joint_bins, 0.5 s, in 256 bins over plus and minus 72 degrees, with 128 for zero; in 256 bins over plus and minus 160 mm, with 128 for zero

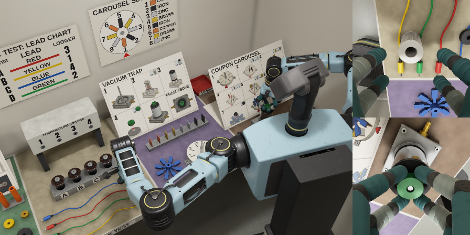R joints 103 36 -111 102 98 -76 -162, 464 -129 124, -1 0 -100, -72 -70 1, 7, tips 19 -12 130, 19 12 130, -19 10 130, -19 -10 130. L joints 84 127 -92 120 -91 82 8, 223 539 123, 0 0 -100, 96 27 0, 55, tips 19 36 131, 19 -35 131, -19 -35 131, -19 36 131. Torso joints 705. Base. Camera -628 509 1315, 69 -13 -71, -24 -97 -5

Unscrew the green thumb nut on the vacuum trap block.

133 127 123 129 131 131 233 46 128 127 129 128 129 129 128 129 128 128 127 128 128 128 128 128 128 128 128 127 128 128 128 128 128 128 128 128 128 128 128 128 127 128 128 128
